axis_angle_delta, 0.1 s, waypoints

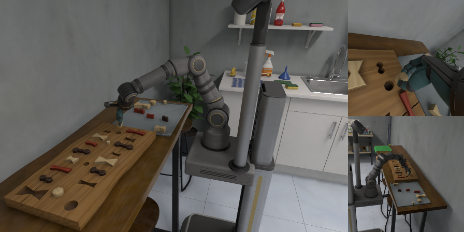R 499 154 84, 14 8 -99, 50 -86 0, 19, tips 13 24 104, 20 56 104, 5 56 104. Base. Camera -4 1012 580, 24 -87 -43, -96 -27 1

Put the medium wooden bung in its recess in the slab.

position: -0.4 1.6 -0.5; rotation: 0.93 -0.34 0.10 0.4; gripper: 0.5; thumb: 0.1 1.2 -0.3; index: -0.1 -0.7 -0.2; middle: 0.0 -0.6 -0.2
base: 0.0 -0.1 0.0
